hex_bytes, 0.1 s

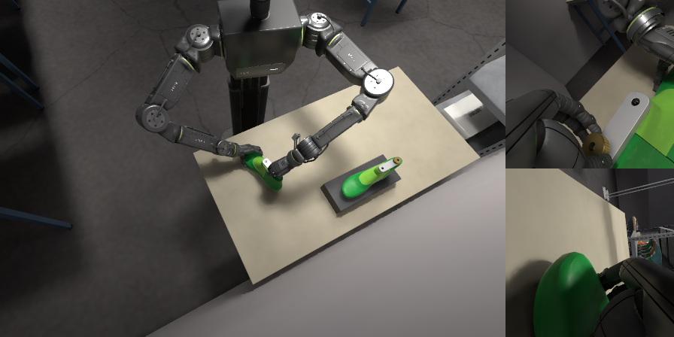R 30 1069 468, 44 82 -37, 71 -7 70, 81, tips 12 -10 103, 17 89 104, 3 88 105, -11 83 102, -23 82 89. L 127 941 358, 0 100 0, 94 0 35, 21, tips 17 -23 104, 21 -56 105, 5 -57 105, -8 -36 47, -18 -35 43. Base. Camera 1099, 3 93 37, 100 -3 0

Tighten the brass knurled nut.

80080080080080080020380080080080080080080080080080080080080080080080D7FE7F6800800800E9183F8CD84081A7B381A800799826800800800800800800800800800
